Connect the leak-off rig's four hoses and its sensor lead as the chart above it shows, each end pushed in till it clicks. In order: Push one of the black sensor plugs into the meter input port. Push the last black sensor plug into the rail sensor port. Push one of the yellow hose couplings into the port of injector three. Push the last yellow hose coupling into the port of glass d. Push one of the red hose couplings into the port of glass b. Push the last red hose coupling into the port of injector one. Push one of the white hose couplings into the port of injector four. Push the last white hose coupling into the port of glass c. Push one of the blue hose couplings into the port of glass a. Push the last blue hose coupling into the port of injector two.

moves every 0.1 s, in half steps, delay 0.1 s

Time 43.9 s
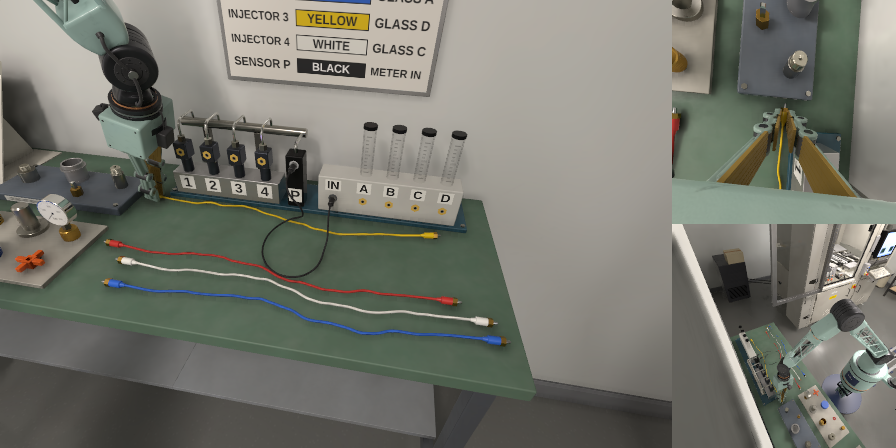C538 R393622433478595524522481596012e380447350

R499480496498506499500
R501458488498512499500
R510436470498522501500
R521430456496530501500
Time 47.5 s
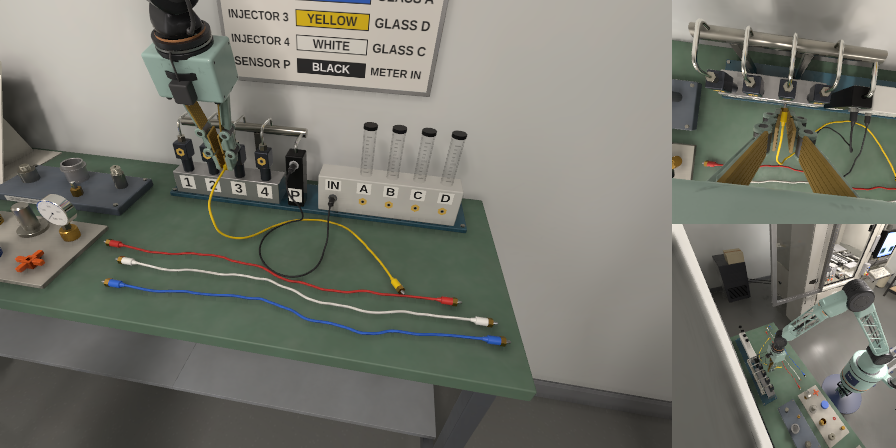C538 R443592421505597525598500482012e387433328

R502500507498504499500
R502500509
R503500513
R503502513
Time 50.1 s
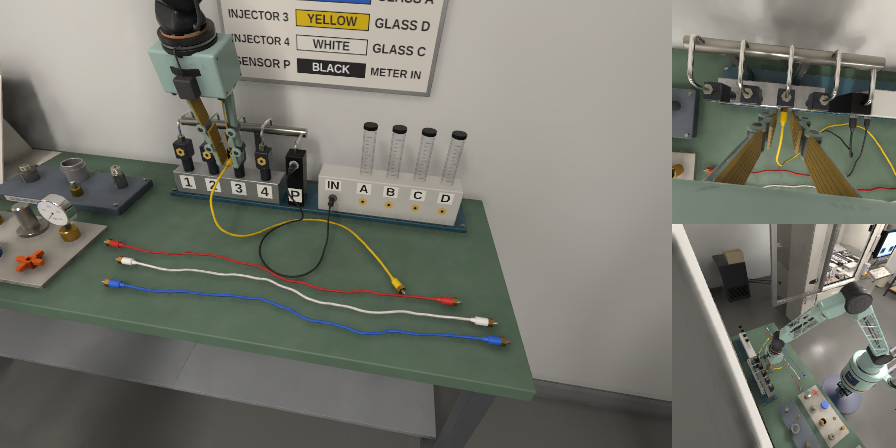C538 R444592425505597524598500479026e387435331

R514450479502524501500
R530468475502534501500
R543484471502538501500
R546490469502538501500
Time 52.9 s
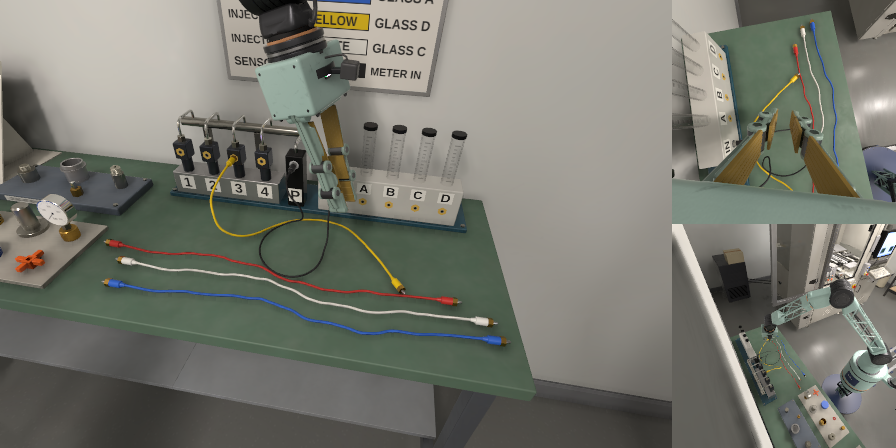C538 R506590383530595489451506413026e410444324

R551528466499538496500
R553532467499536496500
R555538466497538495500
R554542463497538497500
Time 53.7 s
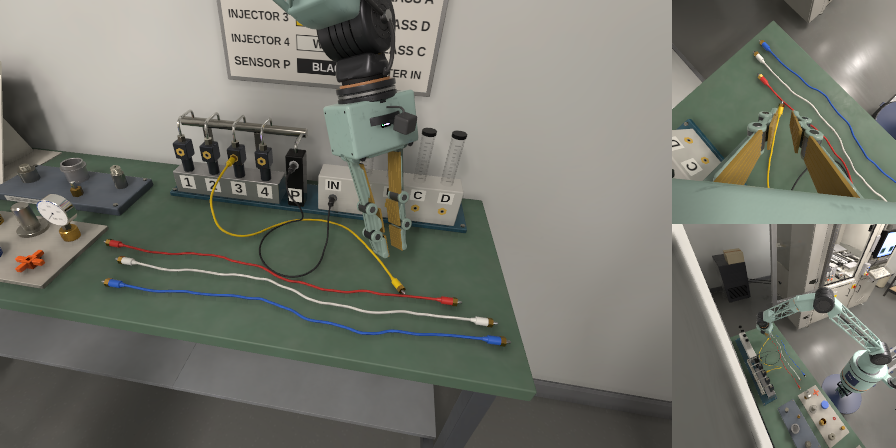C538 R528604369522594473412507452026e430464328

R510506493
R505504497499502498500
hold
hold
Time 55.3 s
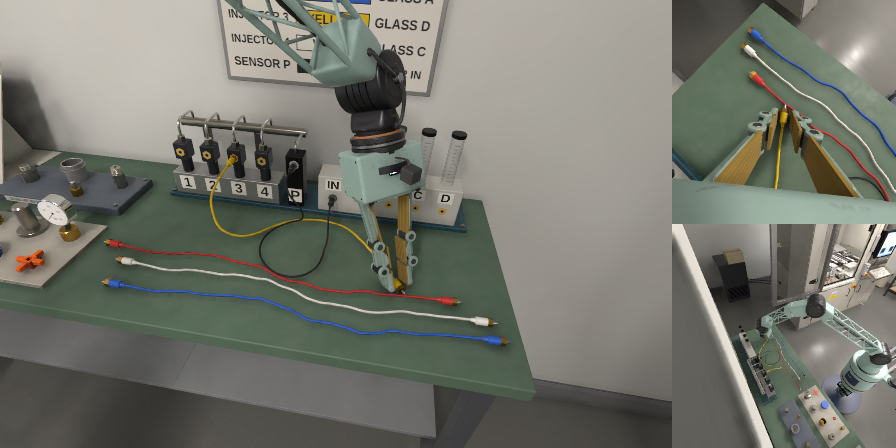C538 R532622367521593471409507458026e438477332

hold
hold
hold
hold
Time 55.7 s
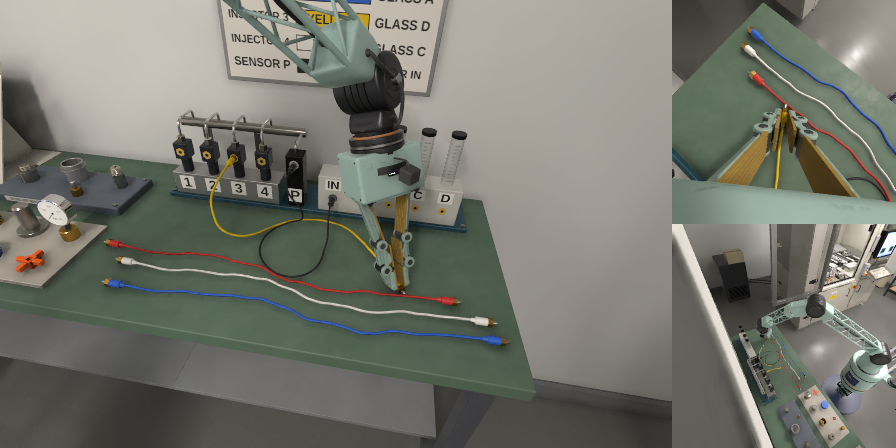C538 R532622367522593471409508458012e437476332

hold
hold
R502480501500490500500
R502460501500480500500
R503450503501472502500
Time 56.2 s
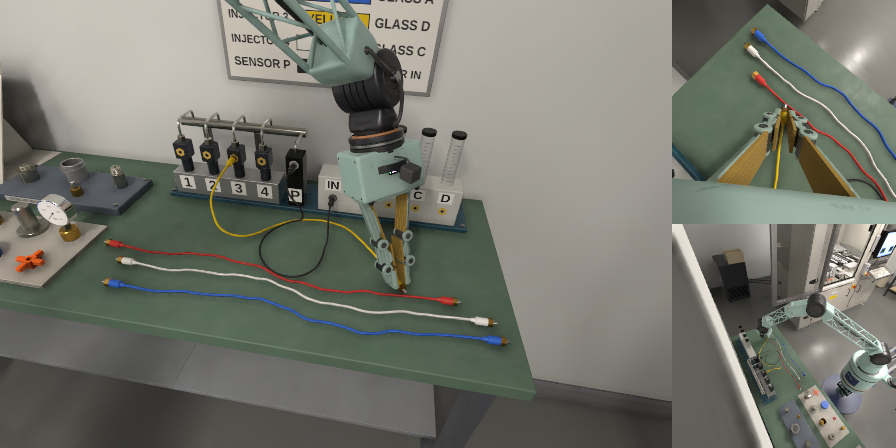C538 R533620367523593472412508454012e437475331

R509458507501466502500
R512470508499462502500
R512474510500462500500
R514478510500462500500
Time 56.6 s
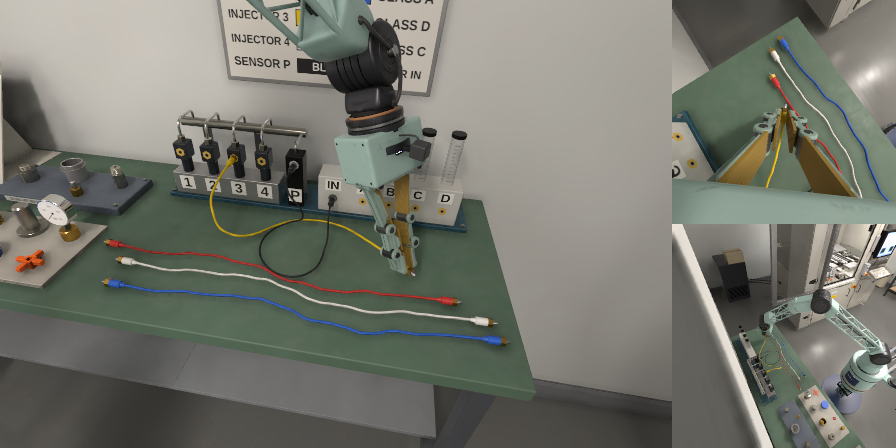C538 R534612369528593478426507433012e433467327

R514478510500460500500
R514478510499460502500
R512478510500460500500
R514480510500462500500
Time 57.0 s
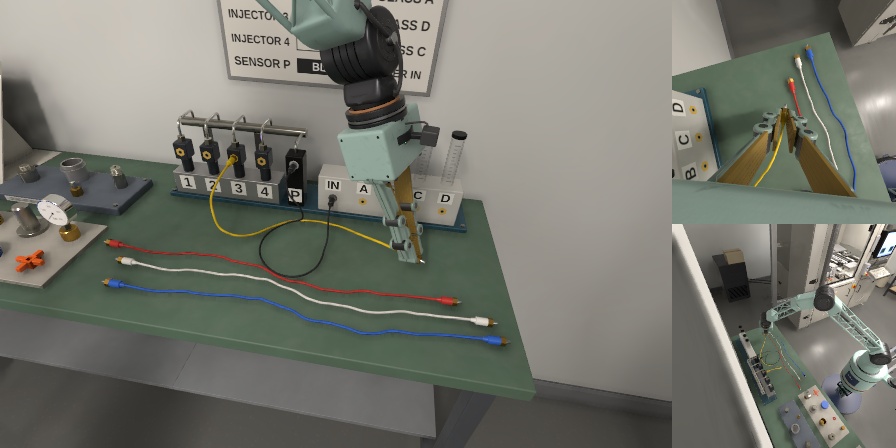C538 R537607371533593486448506415012e431462324

R512478510500462500500
R514480508499460502500
R514482508499460502500
R516486511502460501500
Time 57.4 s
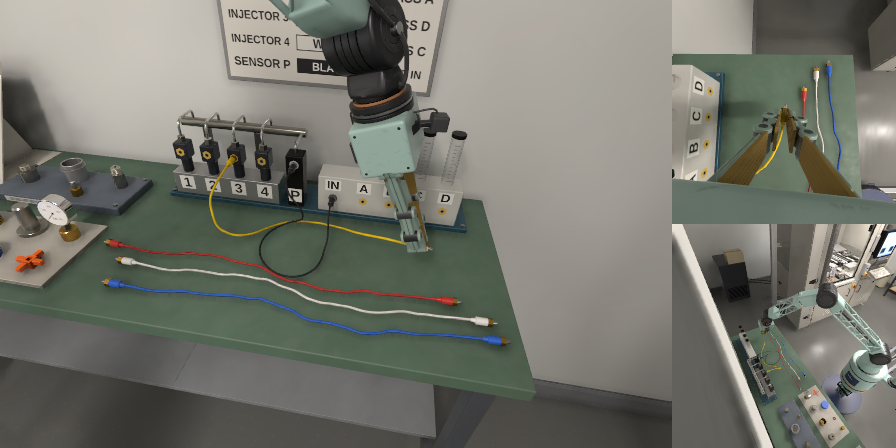C538 R540603373535594495475504403012e431458320

R515490513502462501500
R517492513500460500500
R517496513500460500500
R519500514502460501500
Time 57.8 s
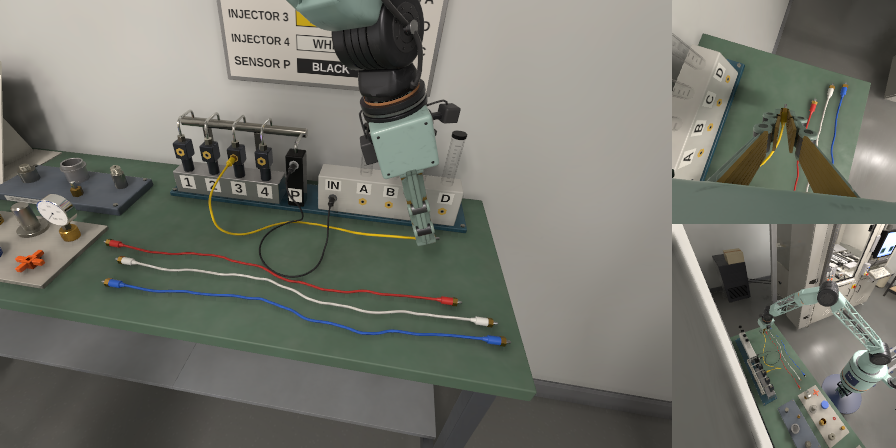C538 R543601375535594505504503400012e432457317

R519504514502460501500
R519506514500460500500
R519506514500462500500
R519506514502462501500
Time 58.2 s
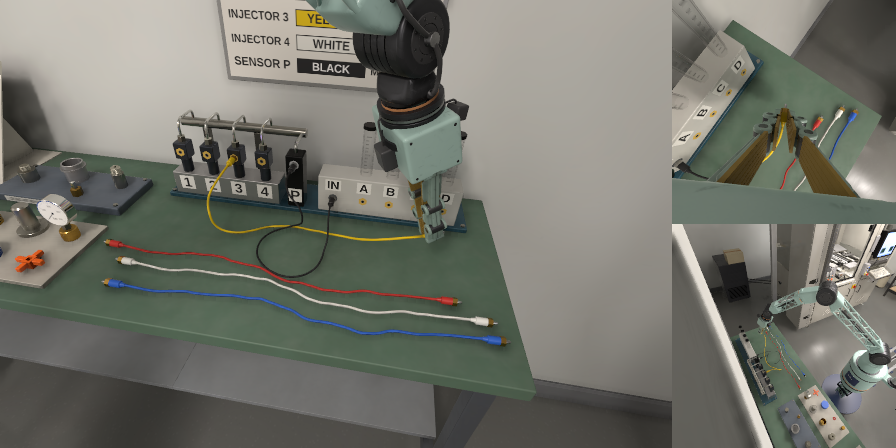C538 R547602378532594513532502405012e435459314

R519508516502460499500
R520506516502460499500
R519506514501460498500
R519506514500460500500
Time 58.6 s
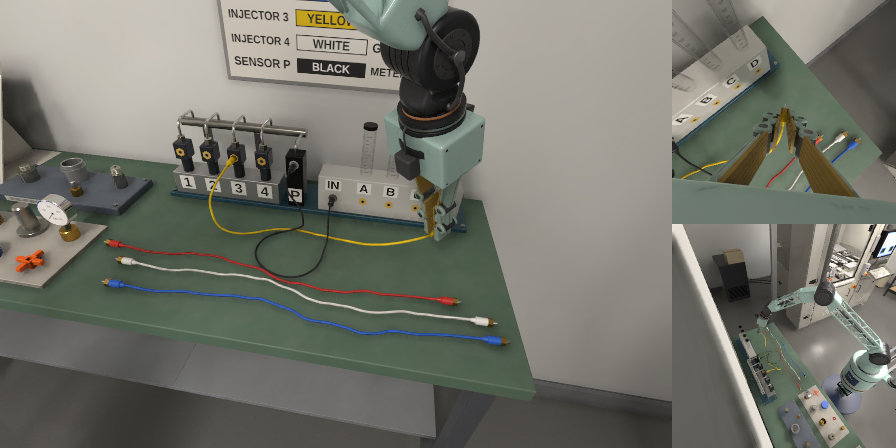C538 R551603381527594521558502418012e440463312

R519506516502460501500
R519506514502460501500
R521508514502460499500
R521508514502460499500
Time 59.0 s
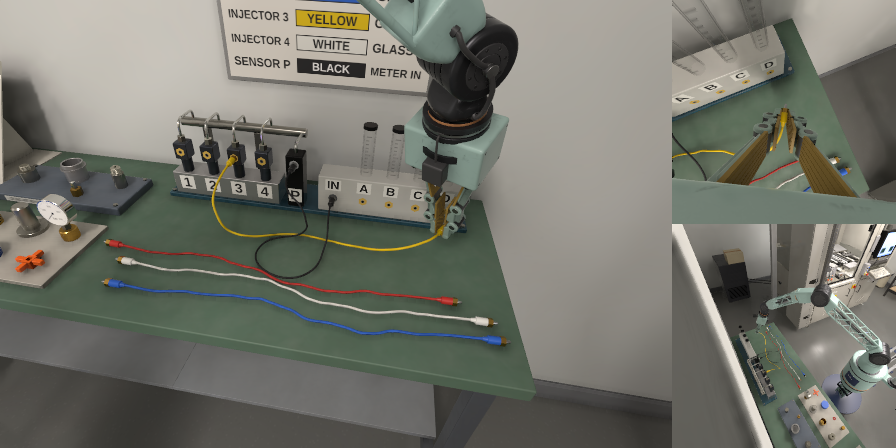C538 R555604384519594527579501439012e446470311

R518510517501460498500
R516514525501462498500
R515518535502464499500
R514526545502466499500
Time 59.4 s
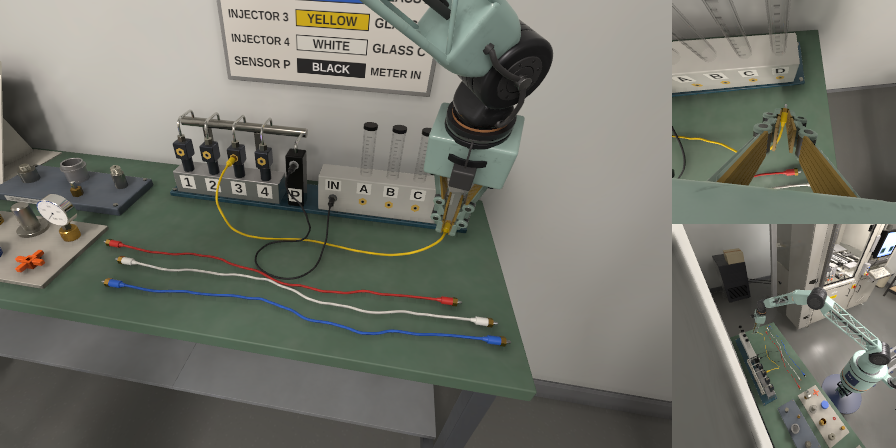C538 R559606389512594531593501464012e452479311

R510530553502468499500
R507522550502478499500
R507512541502490499500
R504502524
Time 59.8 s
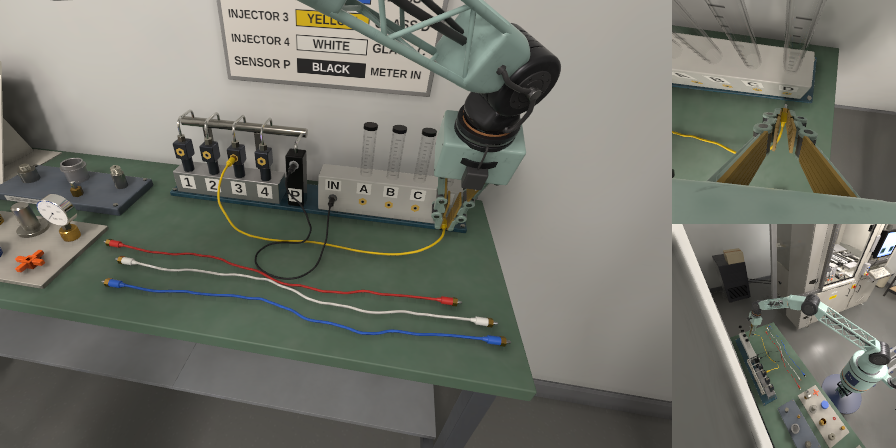C538 R561611399505594533599501483012e458494317

R502502509
R500500500502500499500
hold
hold
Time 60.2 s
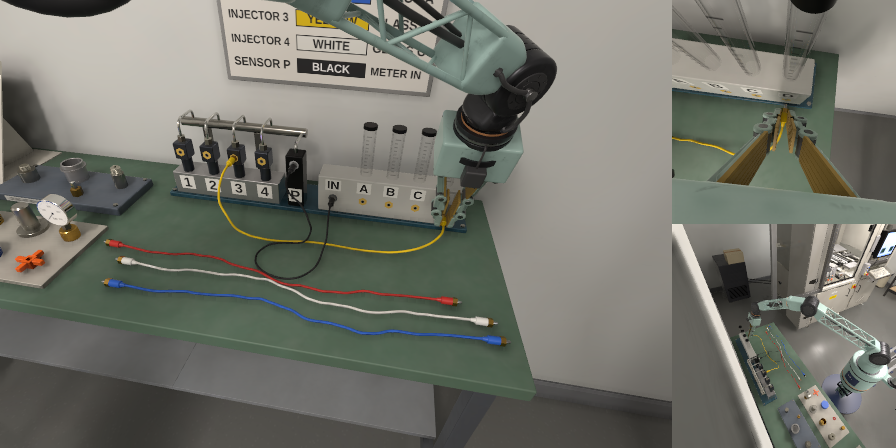C538 R562611401506594534599500484012e458496318

R501498504498498499500
R502498507
R502500509498498501500
R502500507
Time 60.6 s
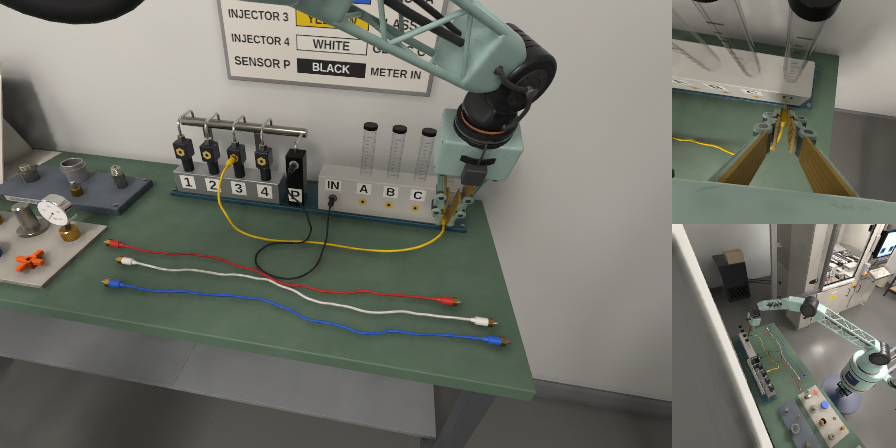C538 R562611402505594533599500485012e459497318

R502502509500500500500
R503500513
R502500515
R504500516
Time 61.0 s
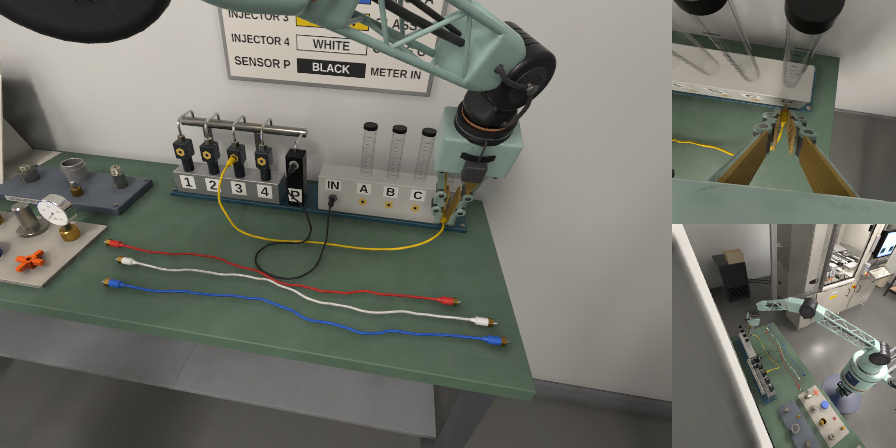C538 R562611404505594533599500485012e459500320

R504500516
R503500518
hold
R503500518
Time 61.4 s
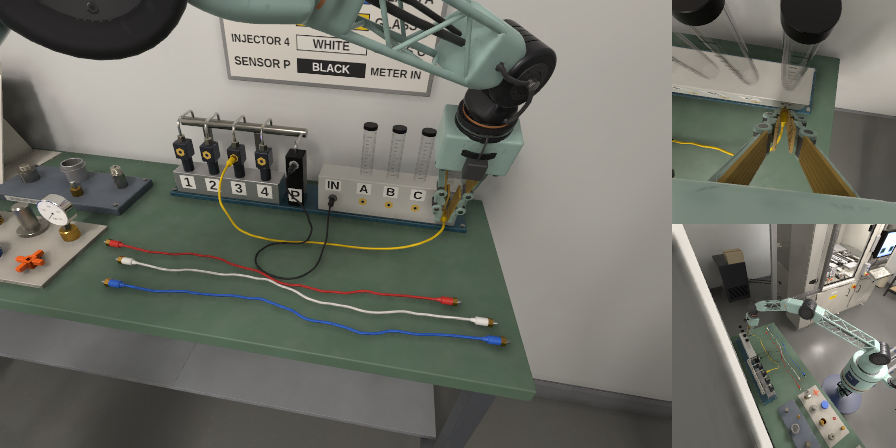C538 R563611405504595532599501485012e460502321

hold
R503500513
R499500504
R498500499
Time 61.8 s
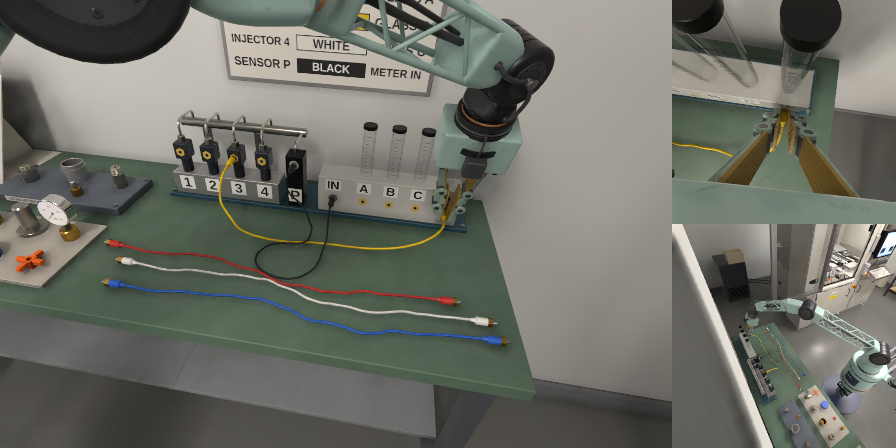C538 R563611406505595532599500485012e460503322

hold
hold
R498500501499498502514
hold
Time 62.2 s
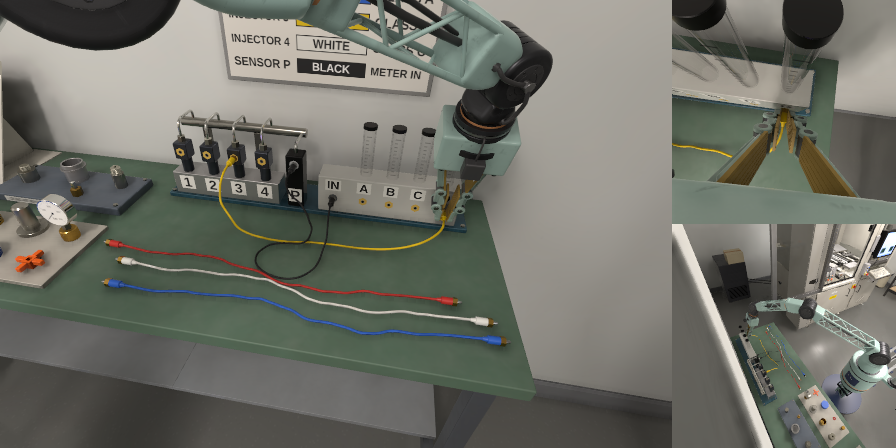C538 R563611406505594533599500484012e459501321

hold
hold
hold
hold
hold
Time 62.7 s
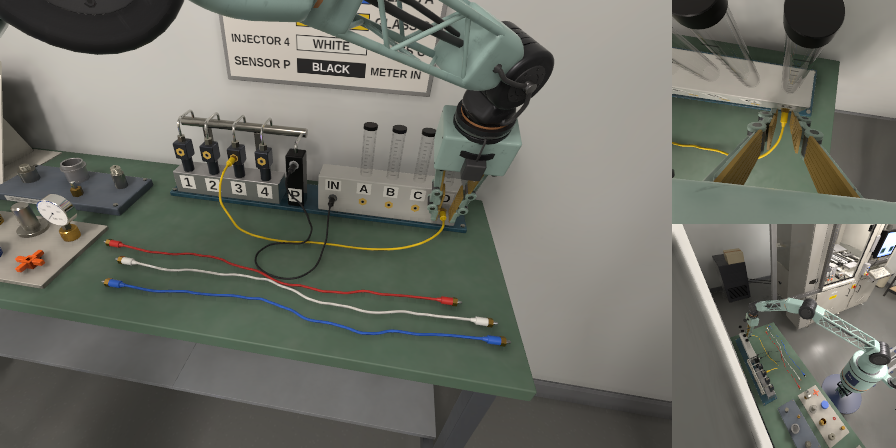C538 R562611406505594533599500485026e459502321

R500478494500506500500
R498456485500512500500
R495448472500520500500
R494462463500530500500
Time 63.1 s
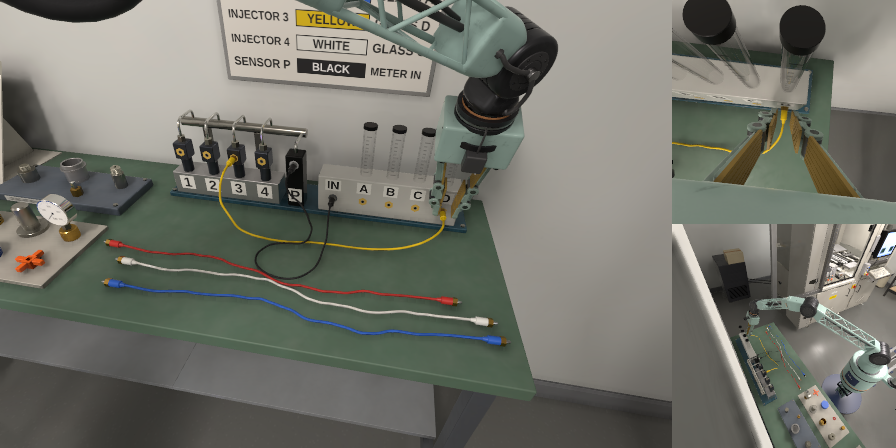C538 R562605403507594533598500479026e458497320

R492480460499536502500
R490484460499538502500
R494494461499538502500
R492494460499538502500
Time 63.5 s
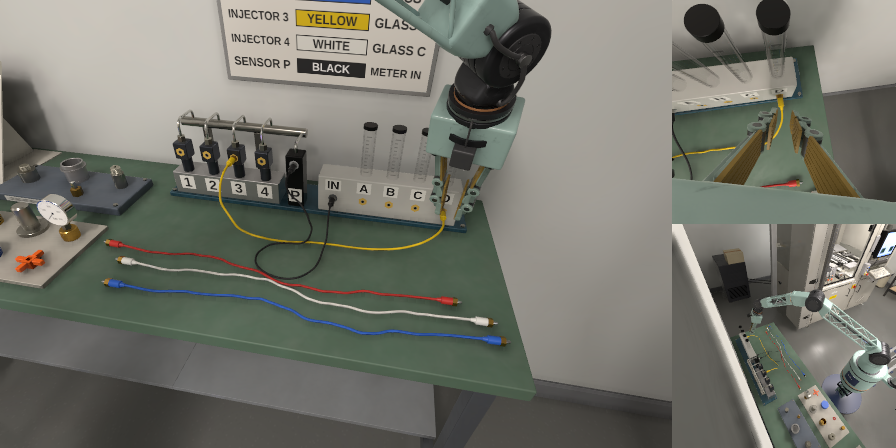C538 R561602395514594532589502454026e452482315

R492494460498538501500
R492496460498536501500
R492496462498536499500
R492496462498538499500
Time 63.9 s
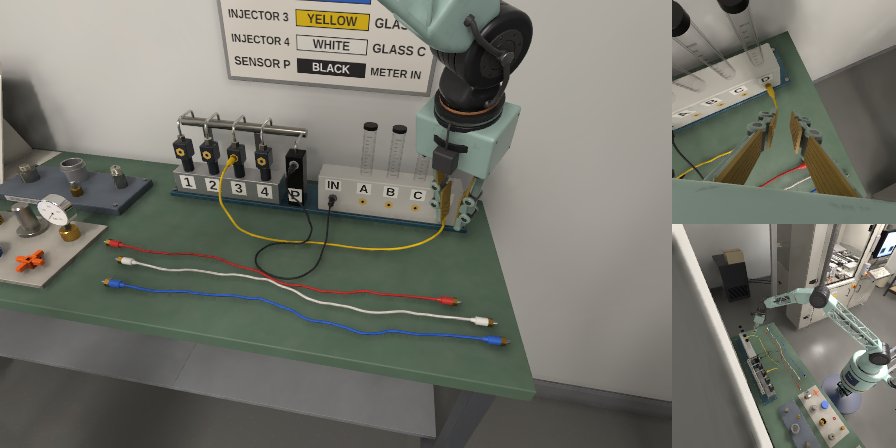C538 R559600387522594528573503432026e448473312

R492498462498538501500
R494498463499538502500
R492498460499538502500
R492498460498538499500
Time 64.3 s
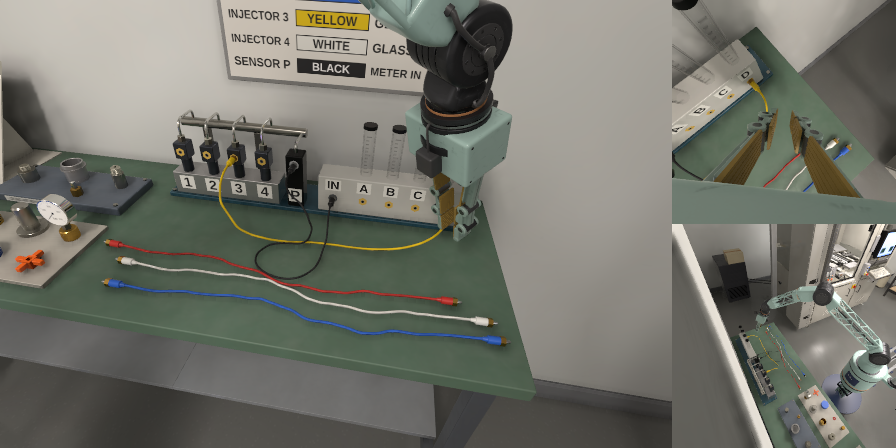C538 R558600379528593522551504414026e443466310

R492498460498536499500
R492500462498536501500
R492504460498538501500
R492506460498538499500
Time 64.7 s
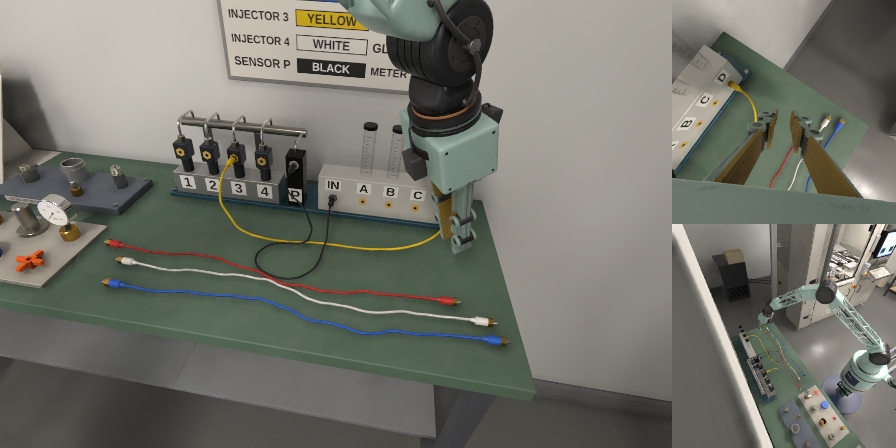C538 R556600370533593514527505404026e440461309

R491512458498538499500
R491516456500538500500
R491524458498536501500
R492524460498532501500
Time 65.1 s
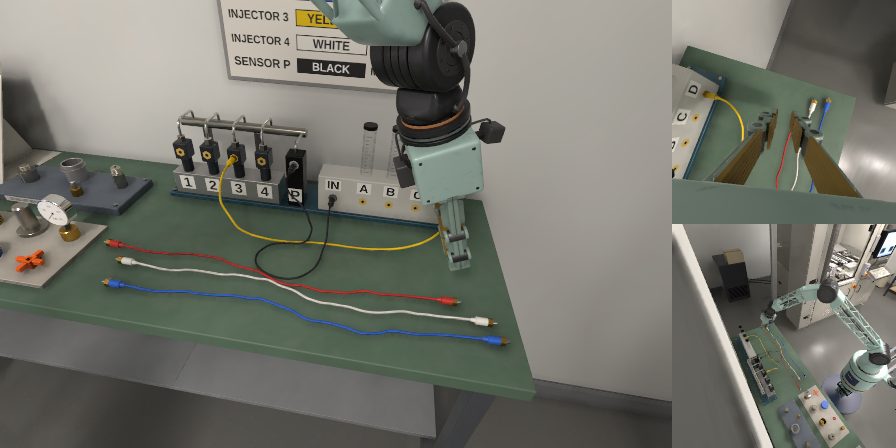C538 R554603361536593506499506400026e438458308

R493520471498524501500
R495514480498516499500
R496506491498508499500
hold
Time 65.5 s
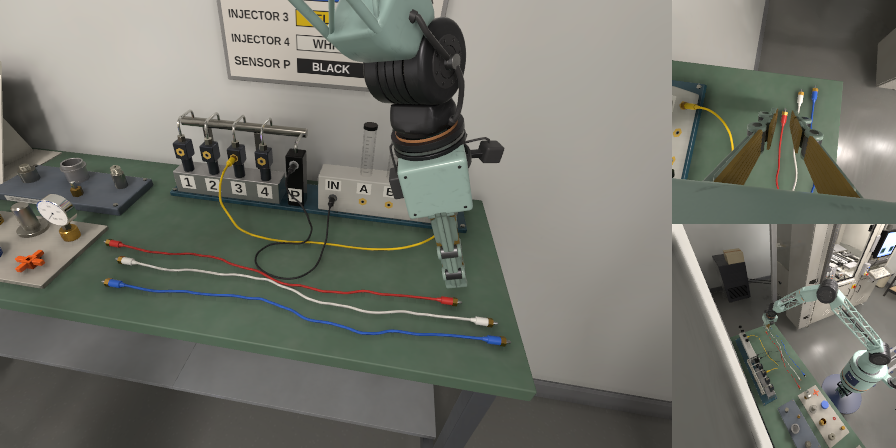C538 R553606356536593500484506402026e439459308

hold
R500502500
hold
hold
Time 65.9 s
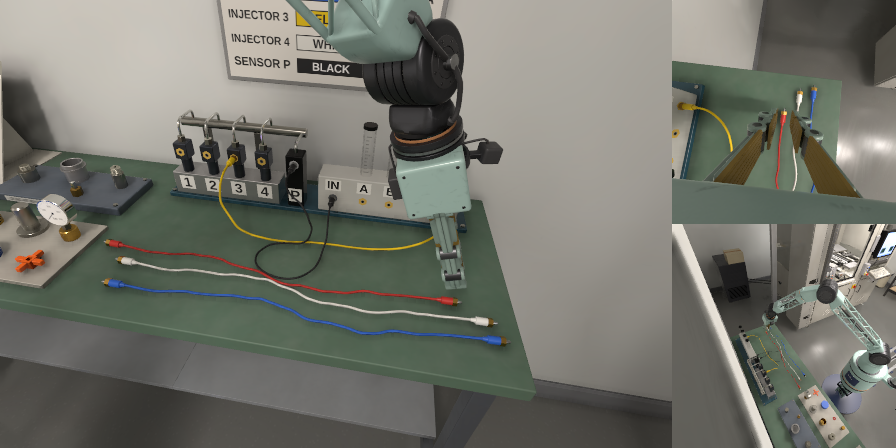C538 R553606356536593499483505402026e439459309

R499524502500502500500
R501550502
R501566502500502500500
R499560502500502500500
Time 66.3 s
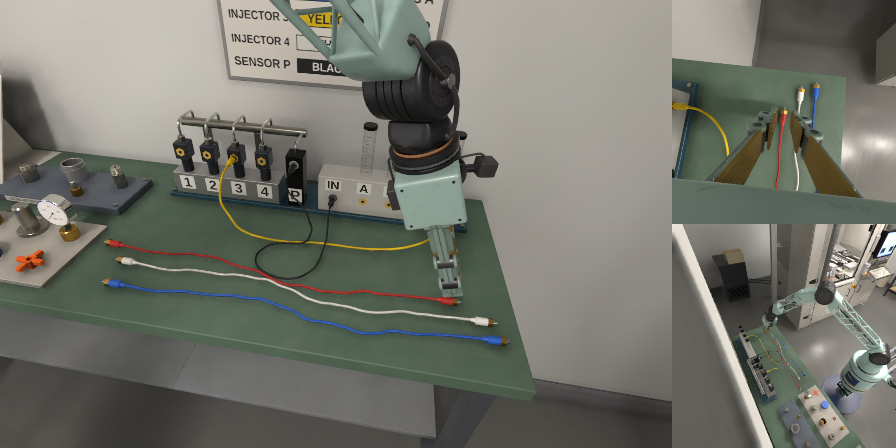C538 R553613356535593498482505402026e440462310

R499546504
R501534502
R500516500
hold
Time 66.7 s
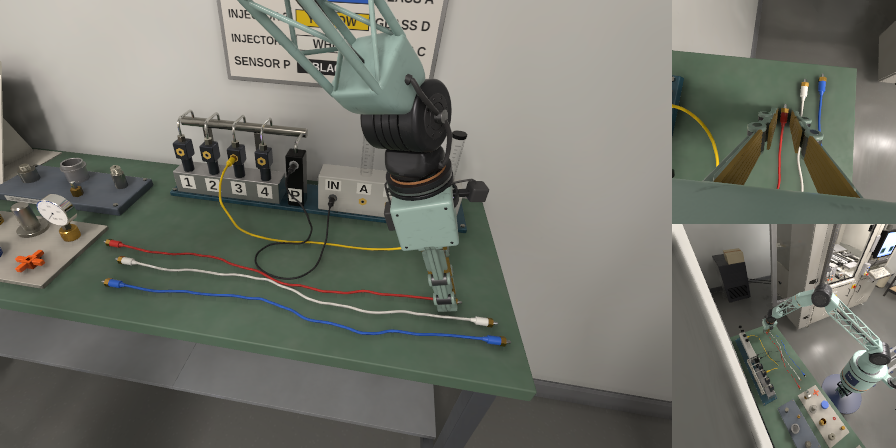C538 R553622356535593498481505402026e444468312

hold
R500504500500500500474
hold
hold
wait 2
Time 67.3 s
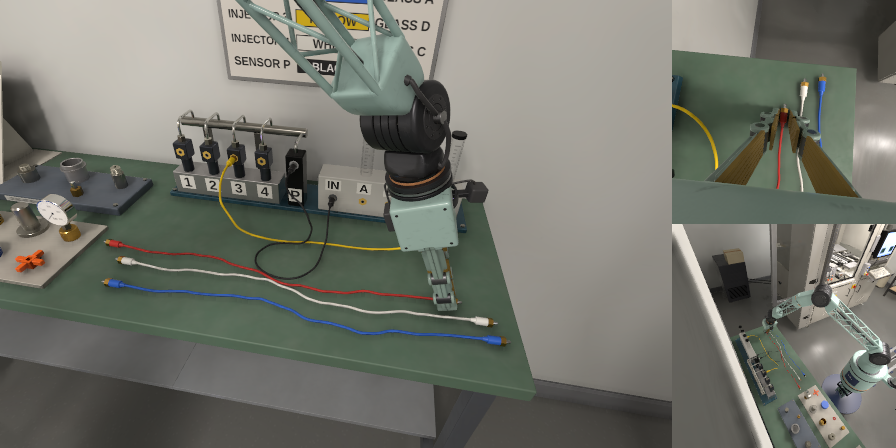C538 R553622356536593498481505402014e444468313

hold
hold
R499500502
hold
hold
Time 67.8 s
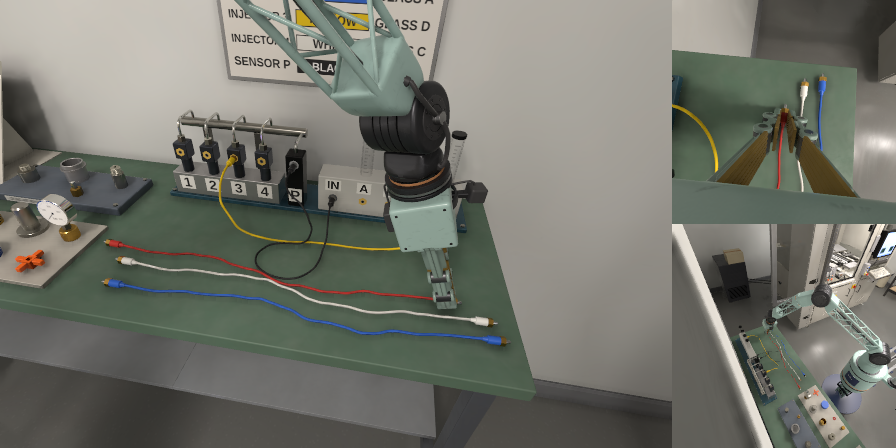C538 R553622356536593498481505402012e444468313

hold
R499478502500494500500
R499454504500484500500
R491442510499474502500
R489452518499466502500
